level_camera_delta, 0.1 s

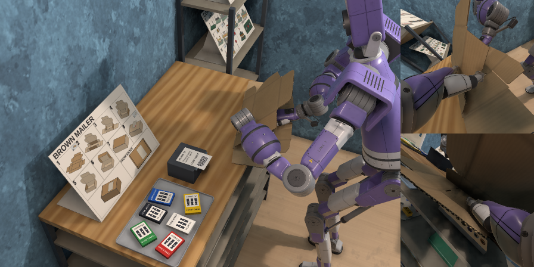R 320 1290 1396, -33 94 3, -94 -33 11, 29, tips 55 104 74, 27 142 98, 4 153 103, -18 144 99. L 183 1197 1243, -1 100 1, -22 1 -98, 66, tips 72 -69 90, 25 -147 93, 4 -153 102, -18 -145 97. Base. Camera 2067, 0 68 73, 100 0 0

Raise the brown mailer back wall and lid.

R504511500499500493485t500500500i500496504m502485513r500496504 L510509497499496499487t504499494i502502503m500500499 B500500500
